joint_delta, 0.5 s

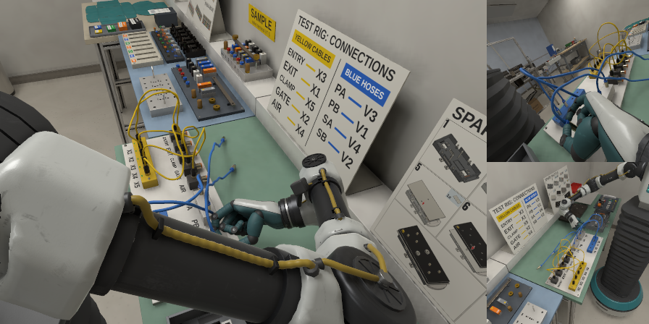R joints -10 57 85 127 -87 -32, 254 -326 938, -54 70 -47, 78 62 4, 0, tips 18 36 106, 20 56 108, 7 46 61, -10 44 55, -22 42 50. Torso joints 446. Base. Camera -151 -354 1480, 77 -4 -64, -5 -100 0

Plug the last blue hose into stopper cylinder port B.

R507485488484493494499t501510495i501489494m500500501r500500500l500500500 B500500500
